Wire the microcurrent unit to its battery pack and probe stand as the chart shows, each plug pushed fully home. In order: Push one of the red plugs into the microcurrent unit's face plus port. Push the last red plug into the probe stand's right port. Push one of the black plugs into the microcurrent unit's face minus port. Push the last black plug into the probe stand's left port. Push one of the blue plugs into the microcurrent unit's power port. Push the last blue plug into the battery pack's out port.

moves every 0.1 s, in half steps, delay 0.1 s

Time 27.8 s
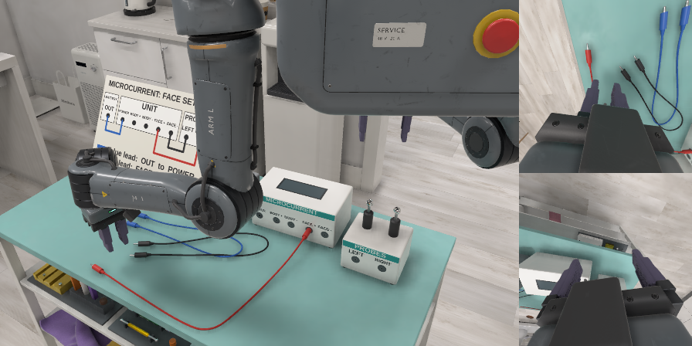C533 R571648509500600500600500490094e596600422 L404677445494600506570500571026e477606392

L447528493501482502500
L459522498501486502500
L478512497
L493504498498498501500
hold
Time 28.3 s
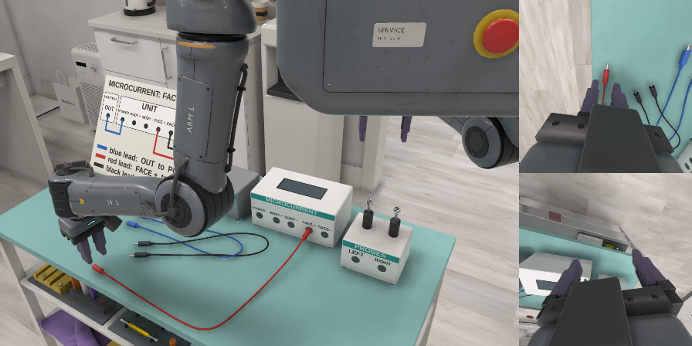C533 R572648509500600500600500490094e596600422 L397681444493600505564501577026e469605392

L502500499500500500500
hold
L500504500
L501520504500496500500
L501538504500494500500
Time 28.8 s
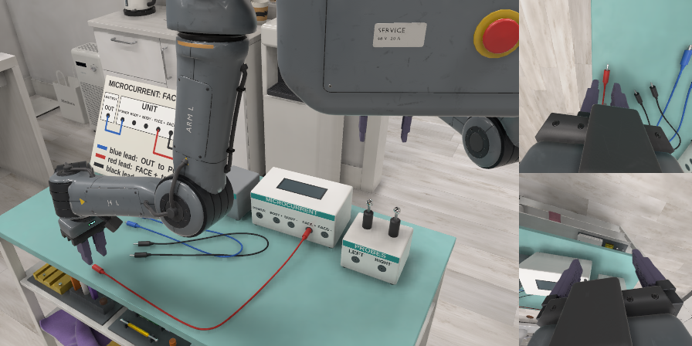C533 R571648509500600500599500490094e596600422 L397683444493600505563501578026e468605392

L503544501500496500500
L503540501
L501532502500498500500
L500522500
L498510501
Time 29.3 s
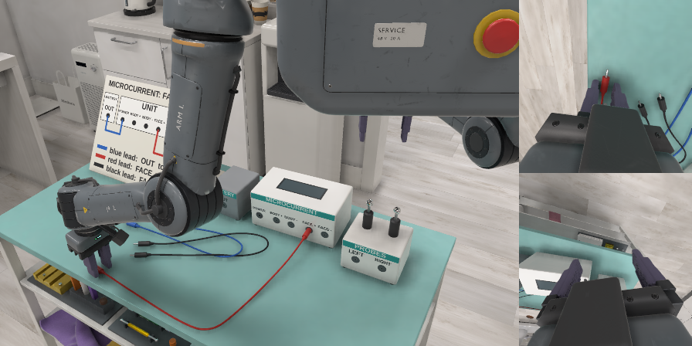C533 R572648509500600500599500490094e596600422 L398693445493600504561501579026e464604391

L500504500
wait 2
L499500498501500502474
L497500497
L499500496500500500500
hold
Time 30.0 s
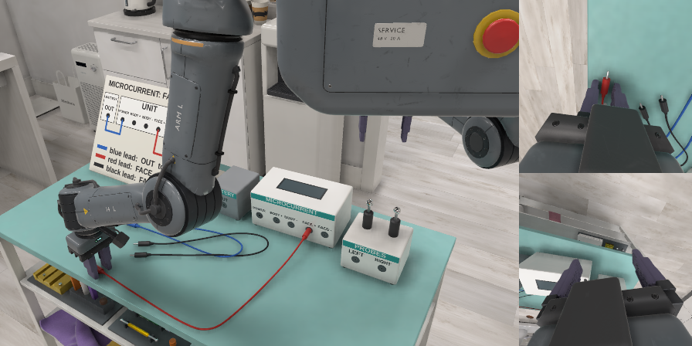C533 R572648509500600500599500490094e596600422 L397693444493600505561501579019e464604391

L500500500
hold
hold
hold
L493478505
L488456508500504500500
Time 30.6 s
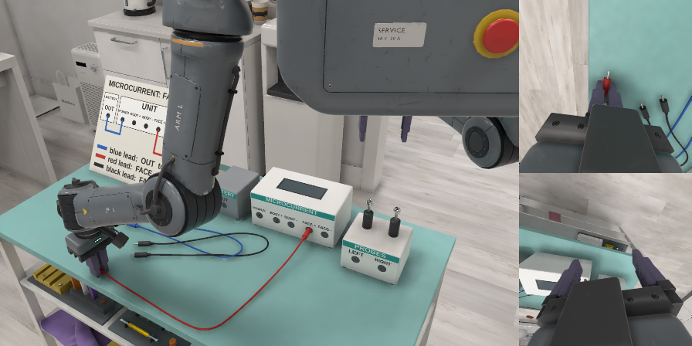C533 R572648509500600500600500490094e596600422 L397693444493600505561501579011e464604391

L492440518500516500500
L502434525500528500500
L530442519500534500500
L560456506499536498500
L585472495499534498500e559506487
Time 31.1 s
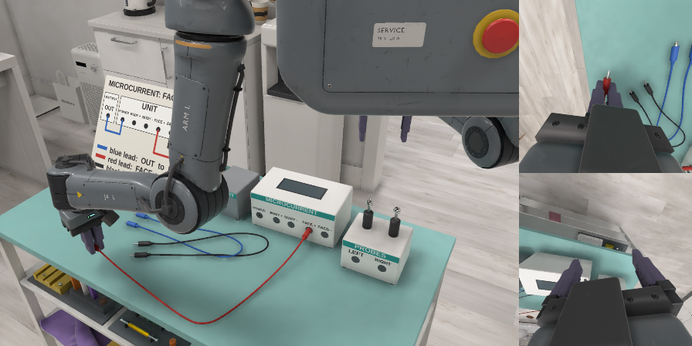C533 R571648509500600500600500490094e596600422 L400676449493600507577501564011e471605394

L600486488499532498500
L606498481499530498500
L608502483499530498500
L607502485500530500500
L607502490500528500500
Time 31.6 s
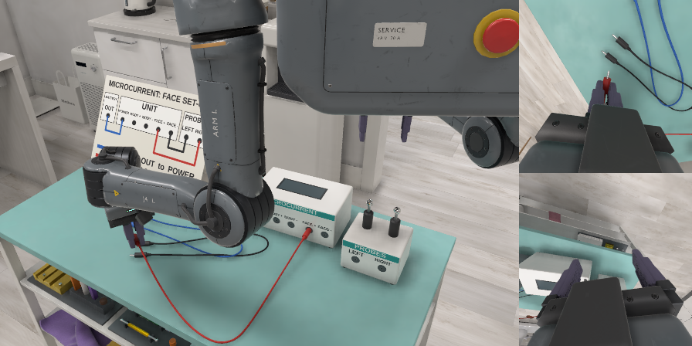C533 R572648509500600500599500490094e596599422 L428673445496600507593501538011e488603379

L608502493501528497500
L607500498501526497500
L606498500500524500500
L606498500500524500500
L608498500502522499500
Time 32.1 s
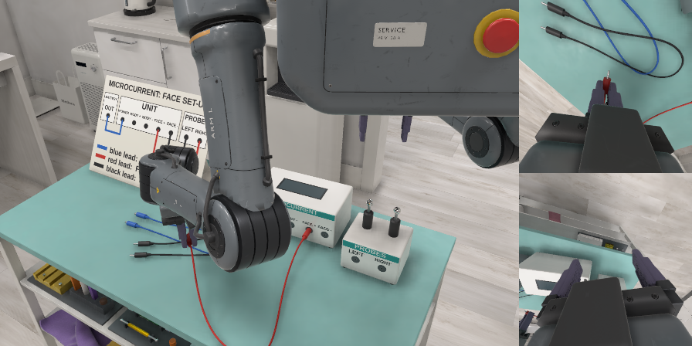C533 R572648509500600500599500490094e596599422 L458673444498600508599501513011e485594359

L607498498502518499500
L608500493501518497500
L609502489499518498500
L608500483499518498500
L607496473499518498500
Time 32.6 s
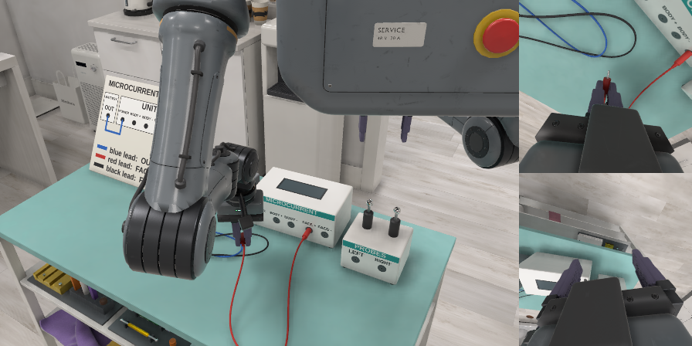C533 R572648509500600500599500490094e596600422 L488673442500600508600501495011e459590357

L608496468499516498500
L606498464500516500500
L602502457500518500500
L595504451499522498500
L596502449499524498500
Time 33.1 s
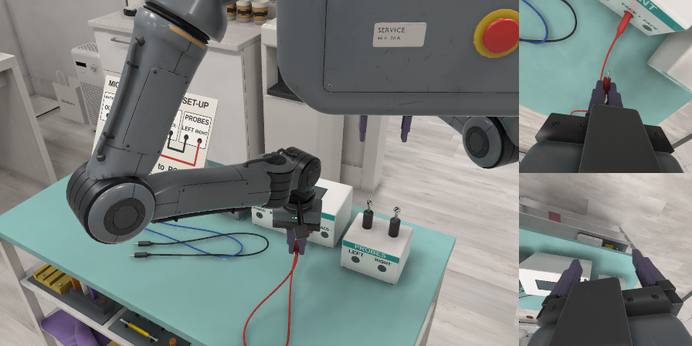C533 R571648509500600500599500490094e596600422 L516673432501600509598501479011e442594384

L594502447499524498500
L574504446497526499500
R500500500 L552508443497528499500
L523520462500526500500
L505528490500520500500
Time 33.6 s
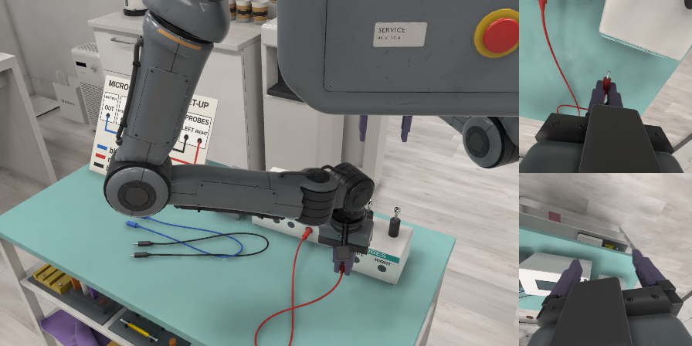C533 R572648509500600500599500490094e596599422 L536675418503600508589501455011e448599400

L506526511499512498500
L510520518
L507510514500500500500
hold
hold
